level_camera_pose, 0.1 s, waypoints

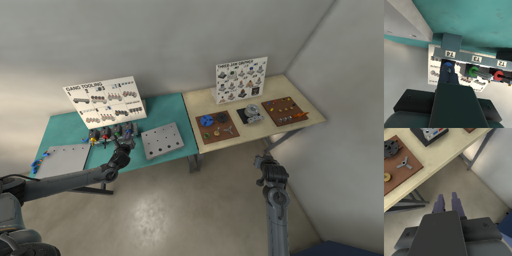R 380 692 215, 26 79 56, 95 -11 -29, 20. L -402 719 371, -22 42 88, -97 1 -24, 5. Base. Head 15 60. Camera 1675, 0 86 51, 100 0 0
R595673304526579556595489471020 L400680343478542588403501476005 B500500500 E500500

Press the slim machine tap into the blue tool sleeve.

R595673304526579556595489470020 L400679344478540589403501475000 E497500
